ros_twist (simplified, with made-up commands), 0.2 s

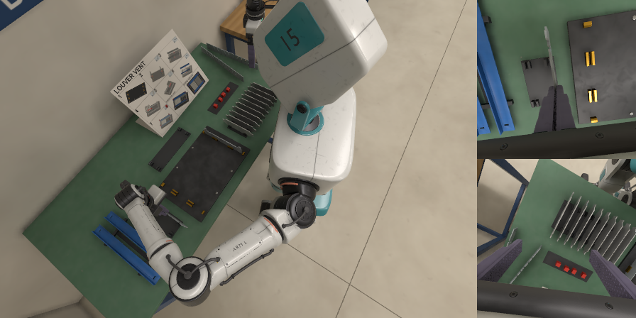R 304 -407 243, 0 0 -100, 0 100 0, 128. L 514 318 83, 0 0 -100, -32 -95 0, 2. Base. Camera 133 359 929, 16 -36 -92, -97 -25 -7

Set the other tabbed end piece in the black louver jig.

right_twist: {linear: {x: 0.000, y: 0.000, z: 0.000}, angular: {x: 0.00, y: 0.00, z: 0.00}}
right_gripper: {position: 0.128}
left_twist: {linear: {x: -0.073, y: -0.202, z: 0.000}, angular: {x: 0.00, y: 0.00, z: 0.00}}
left_gripper: {position: 0.000}
cmd_vel: {linear: {x: 0.000, y: 0.000}, angular: {z: 0.00}}
